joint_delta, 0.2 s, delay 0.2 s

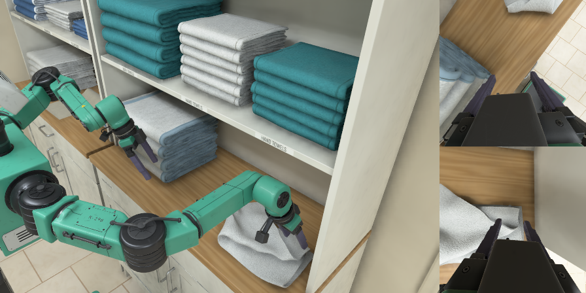R joints 85 71 -82 69 82 -67 3, 559 -545 89, 43 -10 -90, -8 -99 7, 50. L joints 111 26 -95 122 89 -69 50, 417 -75 151, 28 -28 -92, -75 -66 -3, 78. Torso joints 681. Camera -37 -865 810, 58 60 -55, 72 -69 0

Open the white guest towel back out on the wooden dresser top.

R519496514500493472522500 L504561507553515484493500
